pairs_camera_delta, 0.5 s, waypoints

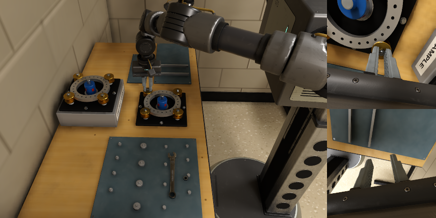R 97 -355 1214, 0 74 68, -41 -62 67, 36. L -66 -88 1082, 0 73 68, -100 3 -3, 12. Base. Camera 727, 0 -73 -68

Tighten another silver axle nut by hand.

R: position x=+0 y=+0 z=+0 | L: position x=+0 y=+0 z=+0 rotation rx=+0.0 ry=+0.4 rz=+0.3 grip=+12
